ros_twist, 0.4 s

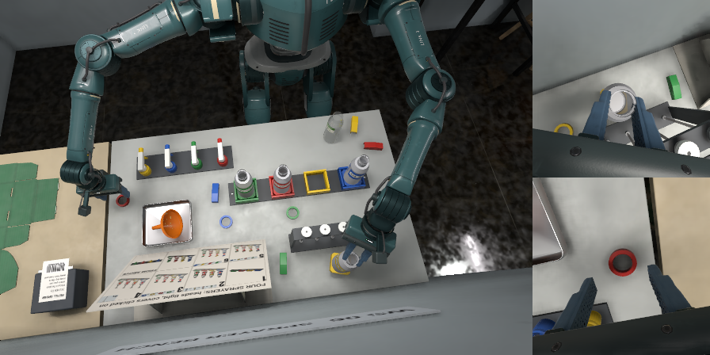R 399 -627 65, 0 0 -100, 0 -100 0, 64. L 697 52 196, 41 -27 -87, -54 -84 1, 26. Base. Camera 749 -167 1021, -34 3 -94, 13 99 -1

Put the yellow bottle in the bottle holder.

right_twist: {linear: {x: 0.000, y: 0.000, z: 0.000}, angular: {x: 0.00, y: 0.00, z: 0.00}}
right_gripper: {position: 0.064}
left_twist: {linear: {x: 0.000, y: 0.000, z: 0.150}, angular: {x: 0.00, y: 0.00, z: 0.00}}
left_gripper: {position: 0.018}
cmd_vel: {linear: {x: 0.000, y: 0.000}, angular: {z: 0.000}}
